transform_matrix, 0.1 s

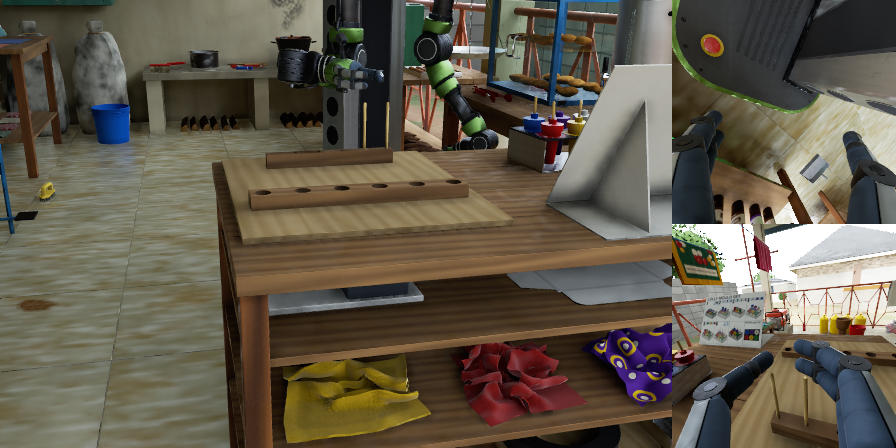R 498 -469 986, 99 -11 -3, -11 -99 0, 22, tips 0 -20 145, 12 19 147, -12 19 146. L 37 205 525, -38 -14 -91, -86 -31 41, 126, tips 0 75 145, 12 -74 147, -12 -74 146. Base. Camera 1647 -1392 1179, -76 55 -33, 59 81 1
right matrix: 0.034 -0.111 0.993 0.498 -0.002 -0.994 -0.111 -0.469 0.999 0.002 -0.034 0.986; gripper: 0.022; thumb: 0.000 -0.020 0.145; index: 0.012 0.019 0.147; middle: -0.012 0.019 0.146
left matrix: 0.344 -0.858 -0.381 0.037 -0.939 -0.315 -0.140 0.205 0.000 0.406 -0.914 0.525; gripper: 0.126; thumb: 0.000 0.075 0.145; index: 0.012 -0.074 0.147; middle: -0.012 -0.074 0.146
base: 0.000 0.000 0.000

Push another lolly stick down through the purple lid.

right matrix: 0.033 -0.126 0.991 0.486 -0.003 -0.992 -0.126 -0.492 0.999 0.001 -0.033 0.942; index: 0.012 0.019 0.146
left matrix: 0.344 -0.858 -0.381 0.037 -0.939 -0.314 -0.141 0.206 0.001 0.406 -0.914 0.525
